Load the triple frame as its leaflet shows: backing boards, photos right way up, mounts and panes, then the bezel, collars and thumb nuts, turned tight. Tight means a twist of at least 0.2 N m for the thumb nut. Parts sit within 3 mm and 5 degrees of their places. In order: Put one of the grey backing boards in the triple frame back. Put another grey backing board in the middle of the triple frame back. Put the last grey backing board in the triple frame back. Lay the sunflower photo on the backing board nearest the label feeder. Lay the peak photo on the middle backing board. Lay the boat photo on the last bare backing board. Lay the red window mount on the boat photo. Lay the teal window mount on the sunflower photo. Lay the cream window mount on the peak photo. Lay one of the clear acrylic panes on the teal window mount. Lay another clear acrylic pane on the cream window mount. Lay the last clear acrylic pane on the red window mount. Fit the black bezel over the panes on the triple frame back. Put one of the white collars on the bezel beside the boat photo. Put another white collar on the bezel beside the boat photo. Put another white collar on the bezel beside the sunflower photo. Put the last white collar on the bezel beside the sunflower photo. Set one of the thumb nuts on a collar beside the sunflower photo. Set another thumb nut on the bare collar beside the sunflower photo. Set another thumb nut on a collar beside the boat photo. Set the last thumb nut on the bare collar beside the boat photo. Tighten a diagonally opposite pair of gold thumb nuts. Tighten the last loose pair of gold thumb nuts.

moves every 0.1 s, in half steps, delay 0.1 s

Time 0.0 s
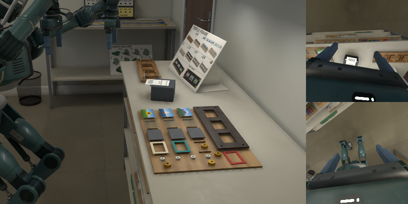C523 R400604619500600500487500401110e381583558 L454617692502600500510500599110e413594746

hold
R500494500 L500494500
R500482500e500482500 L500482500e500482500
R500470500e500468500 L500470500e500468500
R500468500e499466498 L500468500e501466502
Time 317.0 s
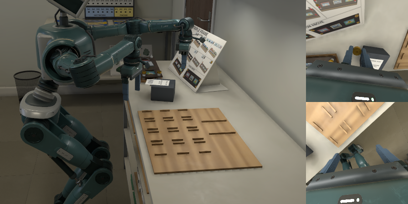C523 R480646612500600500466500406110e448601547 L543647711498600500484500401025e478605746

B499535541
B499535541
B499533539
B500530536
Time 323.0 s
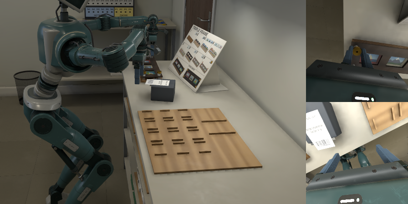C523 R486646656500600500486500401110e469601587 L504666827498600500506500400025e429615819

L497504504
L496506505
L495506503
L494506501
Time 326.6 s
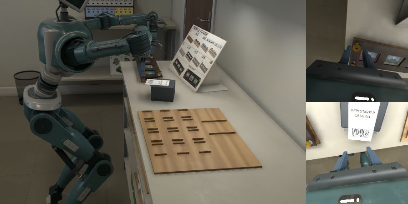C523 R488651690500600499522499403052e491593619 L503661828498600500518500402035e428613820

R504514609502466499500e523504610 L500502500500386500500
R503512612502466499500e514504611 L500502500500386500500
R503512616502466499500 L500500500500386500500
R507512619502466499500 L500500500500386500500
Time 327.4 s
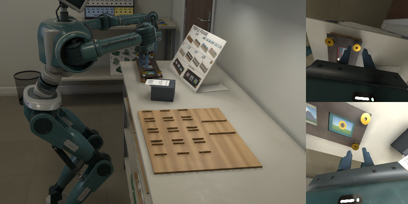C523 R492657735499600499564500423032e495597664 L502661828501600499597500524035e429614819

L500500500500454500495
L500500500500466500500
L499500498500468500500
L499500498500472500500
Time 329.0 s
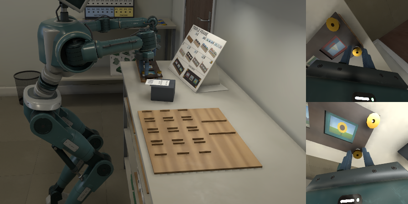C523 R492667736500600500565500424032e496602665 L502668827502600499567499574032e428618820

hold
R500500500500500500500
R500500500
hold
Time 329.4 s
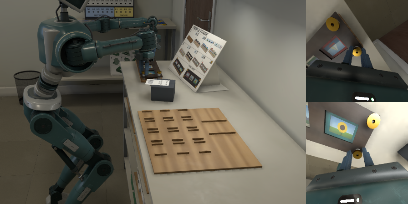C523 R492667736500600500565500424030e496602665 L502668827502600499567499574024e428618820

L500500500498500501493
L499500498498500501504
R498500501500500500492
hold
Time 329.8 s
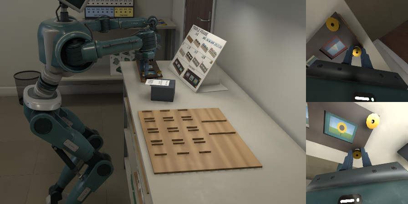C523 R492667735500600500565500424024e496602665 L502668827502600499567500574024e428618820

L500500500500500500500
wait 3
R498500501500544500500 L500500500500544500500
R498500501500586500500 L500500500500590500500
R498498501500606500500e496484502 L500500500500610500500
R496498502502608499500 L500500500500612500500
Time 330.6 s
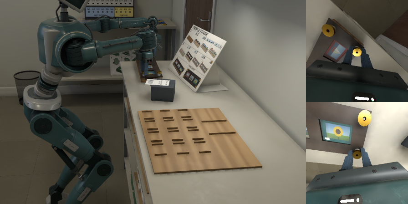C523 R491667736500600500540500409024e496601665 L502668827501600499586500551024e428617820

R496498502502610499504 L500500500500612500500
R498498501503610501500 L502500499500612500500
R498498501501610502500 L502500499500612500500e500490500
R498498501500610500500e495480503 L503500501500612500500
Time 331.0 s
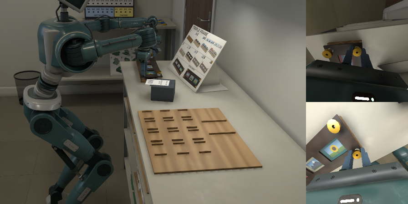C523 R489667737500600500464500407024e495599665 L502668828500600498596500473024e428617820

R498498501500608500500 L503498501500612500500
R498498501500610500500 L501498502500612500500
R499498503500610500500 L500500500500612500500
R499498503500610500500 L500500500500612500500
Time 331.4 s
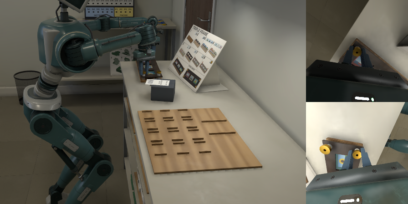C523 R489667740500600500409500459024e495596665 L503668828498600499547500412024e428616820

R501498502502608499500e493478504 L500500500500612500500
R500498500502608499500 L500500500500612500500
R500498500500608500500 L500498500500612500500
R500498500500610500500 L500498500500612500500
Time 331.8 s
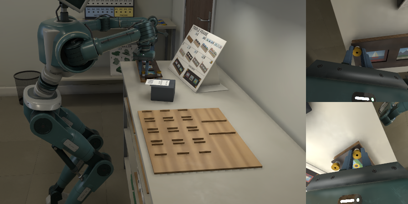C523 R491667742500600500407500536024e493592666 L503668828498600500468500405024e428616820

R501498502499610498500 L499500498500612500500
R503496501499608498500 L501500497500612500500
R503496501500608500500e489474508 L501500497500612500500
R502496499500608500500 L499500498500612500500
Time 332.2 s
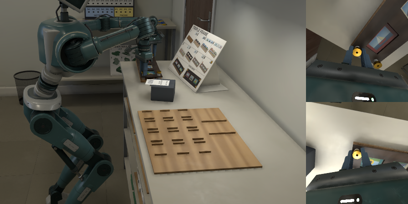C523 R493667742500600500459500591024e492588667 L504668828499600502410500457024e428616820

R502496499500608500500 L499500498500612500500
R499496498500608500500 L501500497500610500500
R499496498500610500500 L499500498500612500500
R499496498500608500500 L499500498500612500500
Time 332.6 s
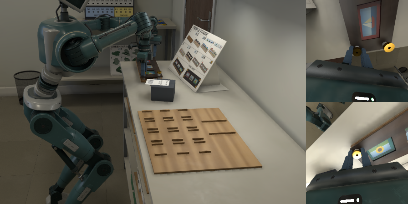C523 R495667740500600500536500593024e489583669 L504668827501600502407500536024e428615820

R499496498500608500500 L499500498500612500500
R501496497500602500514 L497500499500604500515
R501496497500564500508 L498500501500566500508
R501496497500524500500 L500500500500526500500
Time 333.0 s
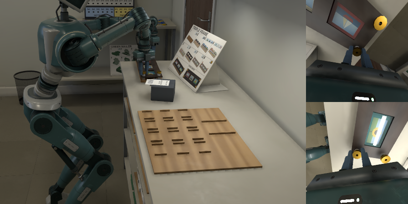C523 R495667738500600500591500542024e486579672 L503668827502600501460500592029e428615820

hold
L500500500
hold
hold
hold
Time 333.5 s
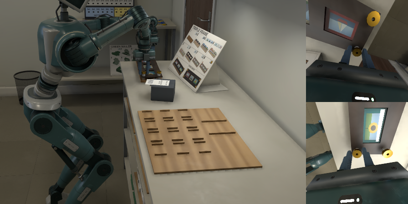C523 R495667737500600500595500532032e486578672 L503668827502600501471500596032e428615820

R500500500500456500500 L501500502500454500500
R500500500500410500500e511516492 L501500502500410500500
R500500500500390500500 L502500499500390500500
R500500500499390498500 L500500500500390500500
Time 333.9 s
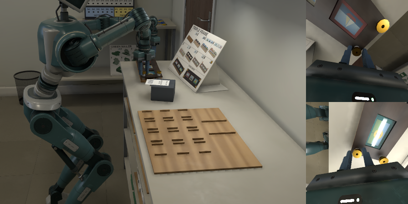C523 R496667738500600500574500568032e487579671 L503668827502600501435500576032e428615820

R500500500499388498500 L500500500500388500500
R500500500500388500500 L500500500500388500500
R500500500500390500500 L499500498500388500500
R500502500500390500500 L497500499500390500500
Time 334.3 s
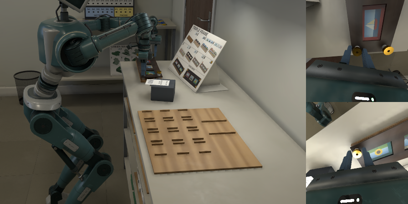C523 R495667741500600500502500600032e490585668 L504668827500600502400500506032e428616820

R500502500500388500500 L497500499500390500500
R502502499500388500500 L498500501500388500500e496492502
R502500499500388500500 L500500500500388500500
R500500500500388500500e505514497 L500498500500388500500
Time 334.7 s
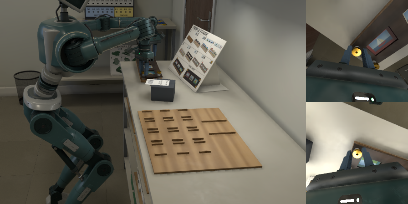C523 R493667742500600500430500571032e493590667 L503668828498600502427500432032e428616820

R499500503500388500500 L501500497499388498500
R500500500500388500500 L500502500499388498500
R500500500500390500500 L501502502500388500500
R500500500500390500500 L501500502500388500500
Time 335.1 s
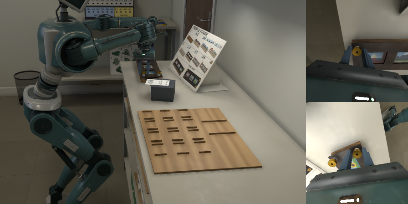C523 R490667741500600500400500498032e494593666 L503668828498600500499500400032e428615820

R498500501500388500500 L502500499500388500500
R500500500500388500500 L500500500500390500500
R500500500500388500500e503508496 L500500500500390500500
R500500500500388500500 L500500500500388500500
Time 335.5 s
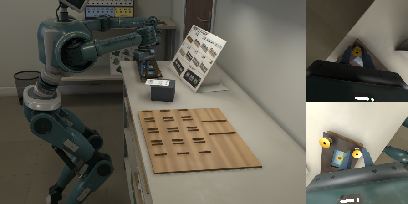C523 R489667739500600500433500426032e495597665 L502668828499600499571500430032e428616820

R500500500500390500500 L500500500500388500500
R500500500500388500500 L499500498500388500500
R500500500500390500500 L499500498500390500500
R498498501500388500500 L500500500500388500500
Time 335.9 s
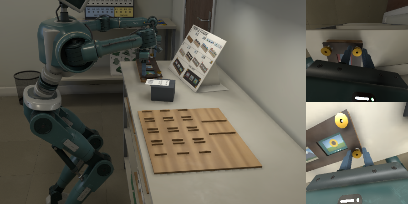C523 R490667736500600501507501400032e496600664 L502668827501600498600500503032e428616820

R500500500500388500500 L500502500500388500500
R502500499500388500500e501504502 L500502500500388500500
R502500499500388500500 L500500500500388500500
R500500500499398498500 L501498502500396500500
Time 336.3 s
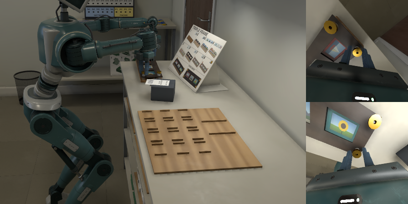C523 R493667735499600500577501436032e496602664 L502669827502600499566499575032e428617820

R499502498500434500500 L500500500500434500500
L500500500499474498500
R500500500500496500500
R500500500499500498487 L500500500500500500487
